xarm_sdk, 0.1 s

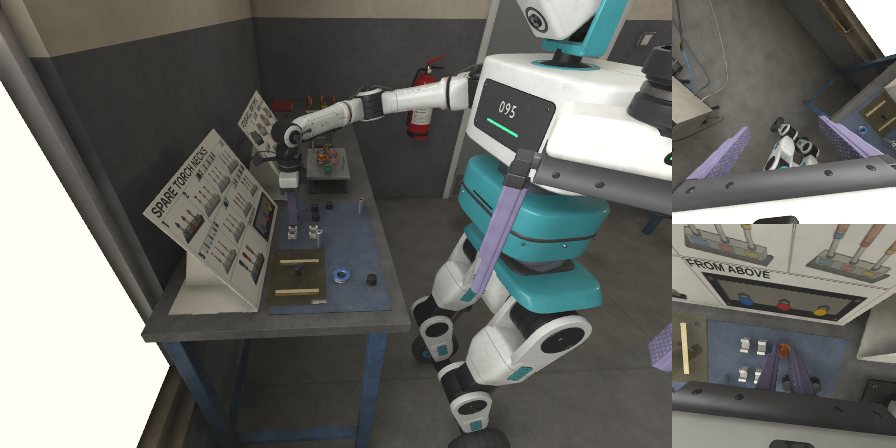R 557 -234 19, 0 0 -100, -8 -100 0, 17. L 306 378 323, 0 0 -100, 76 -65 0, 128. Base. Camera 532 523 542, -11 -80 -59, -99 13 1
right.set_servo_cartesian([557.2, -233.6, 19.3, -179.9, 0.0, -4.5])
right.set_gripper_position(111)
left.set_servo_cartesian([306.4, 377.6, 322.7, -180.0, -0.1, 49.3])
left.set_gripper_position(850)
base.move(0.0, 0.0, 0.0)

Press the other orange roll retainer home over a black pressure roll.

right.set_servo_cartesian([557.2, -233.6, 33.3, -179.8, 0.0, -4.5])
right.set_gripper_position(0)
left.set_servo_cartesian([306.3, 377.6, 322.7, -180.0, -0.2, 49.2])
